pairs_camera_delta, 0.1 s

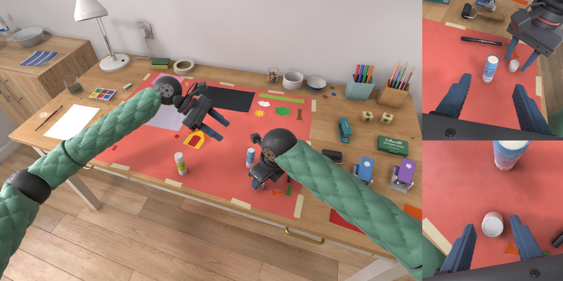R 161 129 773, -5 56 83, 77 -51 38, 46. L 35 -34 771, 80 57 20, -36 72 -60, 56. Camera 1458, -7 -66 -75

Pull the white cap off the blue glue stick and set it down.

R: position x=+2 y=-24 z=-34 rotation rx=+0.1 ry=+0.0 rz=+0.0 | L: position x=+0 y=+0 z=+0 rotation rx=+0.1 ry=+0.0 rz=+0.0
